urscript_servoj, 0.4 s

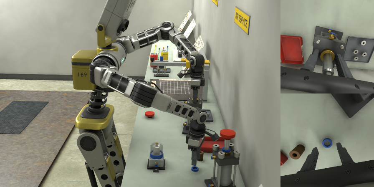R joints 88 48 -117 85 -89 61 -127, 476 -295 54, 0 0 -100, -28 -96 0, 50. L joints 112 22 -126 89 -67 65 50, 481 114 183, 0 0 -100, 10 100 0, 46. Torso joints 461. Base. Camera 388 -1694 865, -10 93 -34, 99 11 0
servoj([1.5360, 0.8422, -2.0383, 1.4897, -1.5536, 1.0732, -2.2091]) # right
rq_move(140) # right
servoj([1.9490, 0.3917, -2.1988, 1.5601, -1.1774, 1.1274, 0.8696]) # left
rq_move(149) # left
set_torso([0.461])
set_base([0.000, 0.000, 0.0000])

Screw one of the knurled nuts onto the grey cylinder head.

servoj([2.0377, 0.4161, -2.1447, 1.5591, -1.1150, 1.2366, 0.8432]) # left
